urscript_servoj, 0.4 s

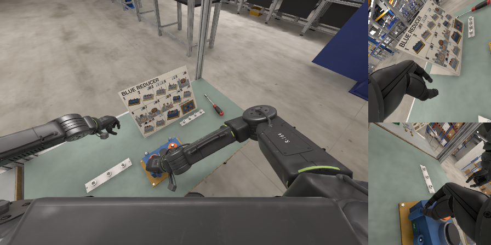R joints 66 12 -113 119 26 -48 48, 249 126 976, 0 5 -100, 15 99 5, 0, tips 12 30 105, 14 47 106, 6 37 53, -9 36 47, -18 35 43. L joints 32 86 -58 127 42 -43 49, 421 324 1042, 0 0 -100, -99 17 0, 10, tips 13 -24 105, 13 -56 106, 5 -37 62, -9 -34 55, -18 -33 50. Torso joints 892. Base. Head 0 56. Camera 124 2 1550, 56 0 -83, 0 -100 0
servoj([1.1555, 0.2090, -1.9757, 2.0855, 0.4591, -0.8437, 0.8411]) # right
rq_move(255) # right
set_thumb([0.012, 0.030, 0.105]) # right
set_index([0.014, 0.047, 0.106]) # right
set_middle([0.006, 0.037, 0.053]) # right
set_ring([-0.009, 0.036, 0.047]) # right
set_little([-0.018, 0.035, 0.043]) # right
servoj([0.5571, 1.5085, -1.0166, 2.2134, 0.7360, -0.7449, 0.8609]) # left
rq_move(224) # left
set_thumb([0.013, -0.024, 0.105]) # left
set_index([0.013, -0.056, 0.106]) # left
set_middle([0.005, -0.037, 0.062]) # left
set_ring([-0.009, -0.034, 0.055]) # left
set_little([-0.018, -0.033, 0.050]) # left
set_torso([0.892])
set_base([0.000, 0.000, 0.0000])
set_head([0.0005, 0.9762])

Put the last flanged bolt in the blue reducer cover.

servoj([1.1290, 0.2093, -1.9866, 2.0571, 0.4328, -0.8265, 0.8354]) # right
set_thumb([0.015, 0.048, 0.099]) # right
set_index([0.016, 0.029, 0.099]) # right
set_little([-0.018, 0.035, 0.044]) # right
servoj([0.5569, 1.5086, -1.0168, 2.2116, 0.7373, -0.7429, 0.8594]) # left
rq_move(225) # left
set_thumb([0.013, -0.023, 0.105]) # left
set_index([0.013, -0.055, 0.106]) # left
set_middle([0.005, -0.036, 0.062]) # left
set_base([0.000, 0.000, -0.0004])
set_head([-0.0022, 0.9756])
